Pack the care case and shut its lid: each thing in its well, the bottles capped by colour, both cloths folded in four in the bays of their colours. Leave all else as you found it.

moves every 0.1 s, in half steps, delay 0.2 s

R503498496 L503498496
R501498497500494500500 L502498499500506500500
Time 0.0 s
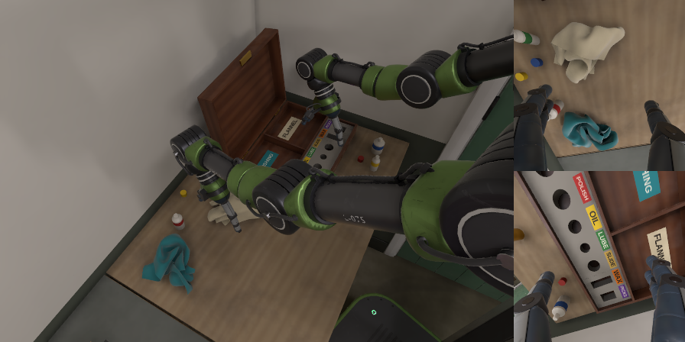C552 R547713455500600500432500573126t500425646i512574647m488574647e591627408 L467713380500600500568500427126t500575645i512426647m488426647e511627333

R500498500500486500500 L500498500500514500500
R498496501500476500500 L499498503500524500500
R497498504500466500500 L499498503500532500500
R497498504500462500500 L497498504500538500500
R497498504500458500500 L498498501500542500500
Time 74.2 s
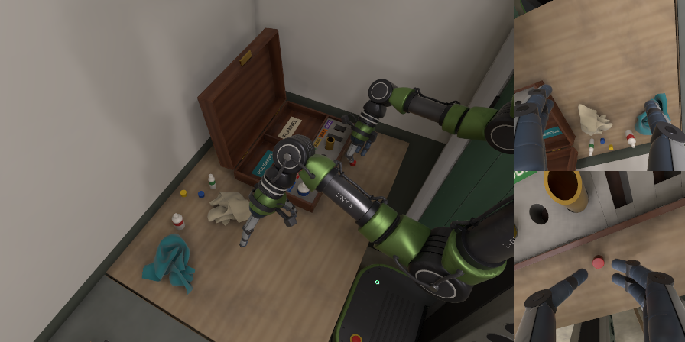C552 R576732444500600500571500571032t500476645i512525646m488524646e648654397 L500695357500600500419500442126t500575645i512426647m488426647e580653312

R499512498
R499512498
R498512496
R498512496
R499514498
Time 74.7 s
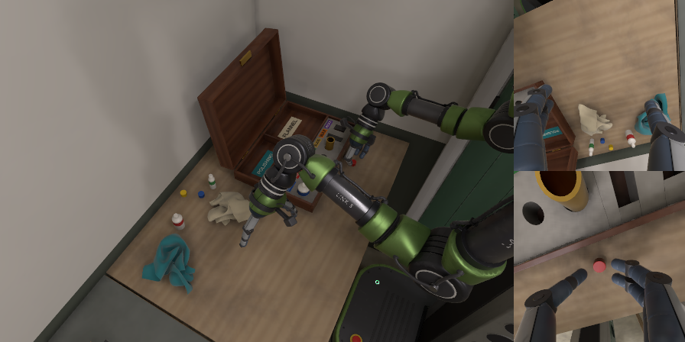C552 R576735443500600500571500571034t500474646i512525647m488525646e647654397 L500695357500600500419500442126t500575645i512426647m488426647e580653312

R501514497
R501512497
R501510497
R499508498
R501508497
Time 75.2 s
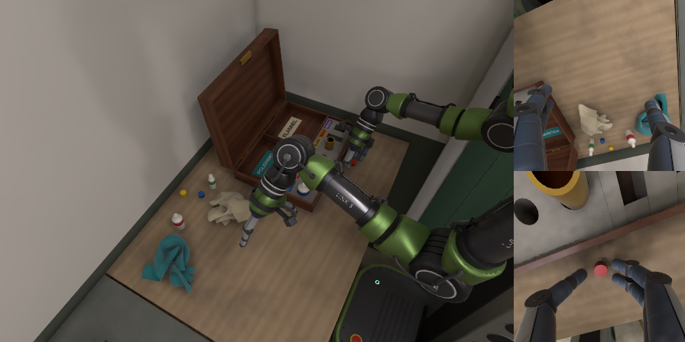C552 R575738443500600500571500571034t500474646i512525647m488525646e646654398 L500695357500600500419500442126t500575645i512426647m488426647e580653312

R501506497
R501504497
R502504499
R502506499
R502498499
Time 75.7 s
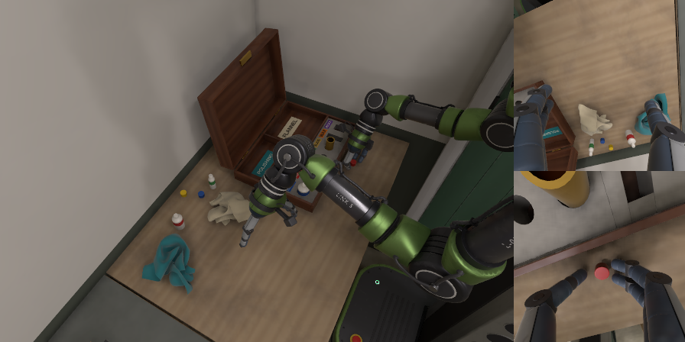C552 R575740443500600500571500570034t500474646i512525647m488525646e646654398 L500695357500600500419500442126t500575645i512426647m488426647e580653312

hold
hold
hold
hold
hold
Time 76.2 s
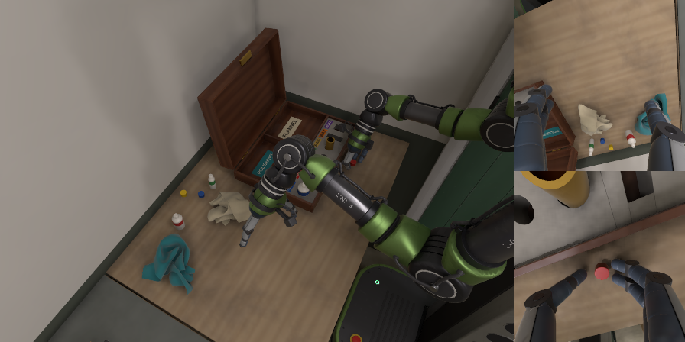C552 R575740443500600500571500571034t500474646i512525647m488525646e646654399 L500695357500600500419500442126t500575645i512426647m488426647e580653312

Rt500504500i500495500m500496500
Rt500505500i500494500
Rt500505500i500494500m500496500
Rt500505500i500494500m500496500
Rt500505500i500494500m500496500
Rt500505500i500494500m500496500
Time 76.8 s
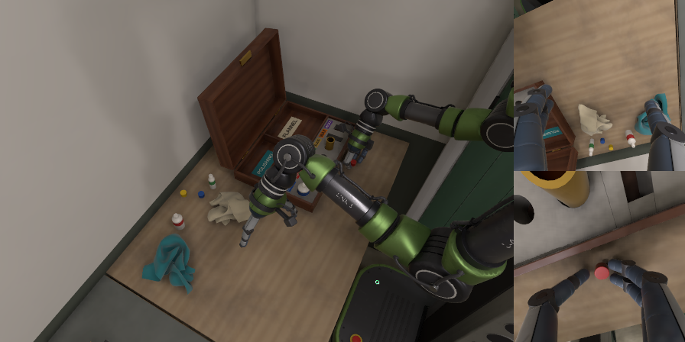C552 R575740443500600500571500571026t500478646i512520647m488522646e646654398 L500695357500600500419500442126t500575645i512426647m488426647e580653312

Rt500505500i500494500m500496500
Rt500503500i500497499m500496500
Rt500499500i500499499m500496500
Rm500496500
Rt500500499m500495500
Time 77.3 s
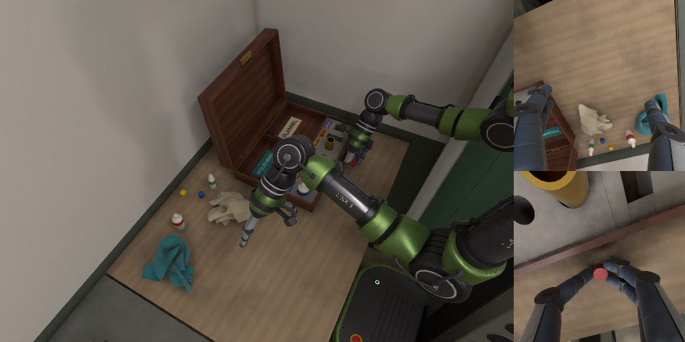C552 R575740443500600500571500571014t500484646i512514648m488516646e646654398 L500695357500600500419500442126t500575645i512426647m488426647e580653312

Rt500505498i500497499m500499499
Rt500511496i500493498m500496498
Rt500513495i500491497m500494497
Rt500511496i500490496m500492497
hold
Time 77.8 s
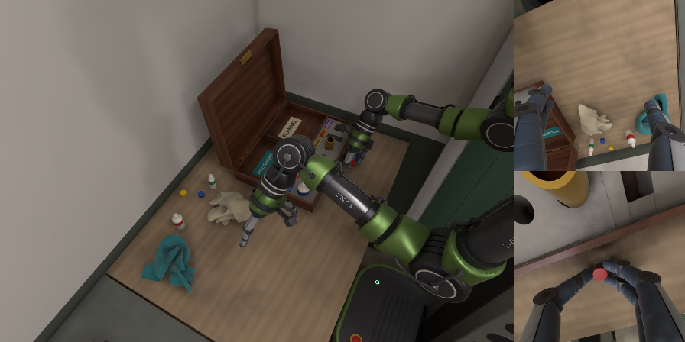C552 R575740443500600500571500571012t500484645i512514647m488514646e646654398 L500695357500600500419500442126t500575645i512426647m488426647e580653312

Ri500489496m500491497
Rt500510496
Rt500511496
hold
R502496499i500488496
R502480499i500488495m500491496
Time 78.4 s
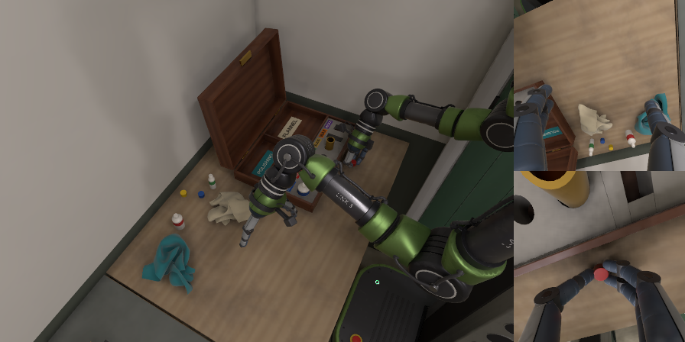C552 R575740443500600500571500571011t500485645i512514647m488513646e646654398 L500695357500600500419500442126t500575645i512426647m488426647e580653312

R504460498t500512495m500490496
R504436498
R505422497500502500500t500513495i500488495
R504416500500506500500
R505422506500512500500t500514495i500487495m500489496
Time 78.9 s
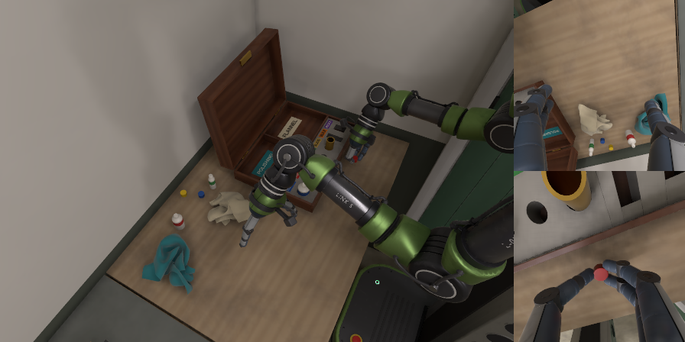C552 R576733443500600500571500571011t500485645i512513646m488513646e647654397 L500695357500600500419500442126t500575645i512426647m488426647e580653312

R503430514500520500500
R501438520500528500500
R500444522500532500500t500514494
R501446524500534500500
R499448525500536500500
